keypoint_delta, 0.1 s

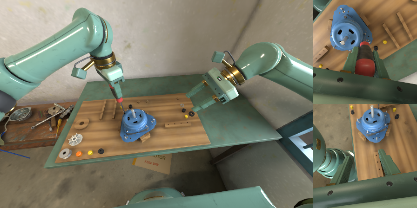R 131 278 256, -70 71 -9, -12 1 99, 58. L -161 288 313, 0 100 0, -70 0 72, 29. Base. Camera 525, 0 75 66, 100 0 0

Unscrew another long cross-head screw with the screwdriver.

R500500500 L500500500530499485471499516 B500500500
